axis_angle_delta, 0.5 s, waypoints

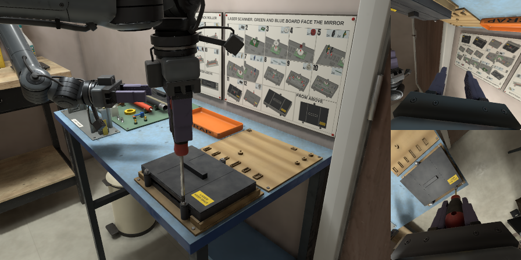R 219 -242 187, 0 0 -100, -41 -91 0, 32. L 317 54 162, 70 -71 0, 71 70 0, 44. Base. Camera -34 -605 385, 56 72 -41, 78 -63 -3

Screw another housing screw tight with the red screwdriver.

right position: -0.2 -0.2 -0.6; rotation: 0.00 0.00 -1.00 48.1; gripper: 0.0
left position: 0.0 0.0 0.0
base: 0.0 0.0 0.0
